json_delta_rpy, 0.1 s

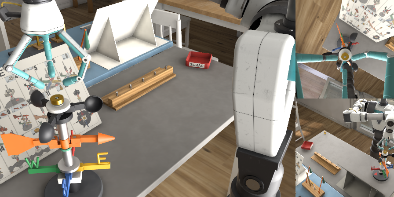R 434 217 1075, 0 0 -100, -16 -99 0, 44, tips 0 -28 167, 25 14 167, -25 14 168. Base. Camera -71 625 1462, 45 -70 -55, -84 -54 0

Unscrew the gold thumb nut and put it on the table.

{"arm": {"grip": 0.27, "thumb": {"thumb_x": 0.0, "thumb_y": -5.1, "thumb_z": 5.4}, "index": {"index_x": 2.7, "index_y": 1.7, "index_z": 5.1}, "middle": {"middle_x": -2.9, "middle_y": 1.9, "middle_z": 4.5}}}
